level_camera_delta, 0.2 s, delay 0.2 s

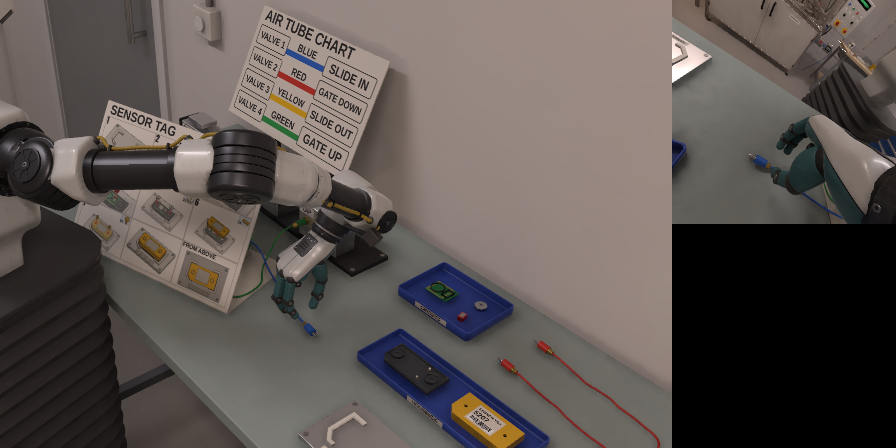R -26 949 1190, 1 100 -2, -85 0 -52, 27, tips 15 26 124, 23 68 125, 6 68 125, -10 41 66, -22 39 60. Base. Camera 1858, 2 54 84, 100 -4 0

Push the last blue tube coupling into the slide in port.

R509525492500500500501t500500500i500500500m500500501r500500500l500500500 B500500500
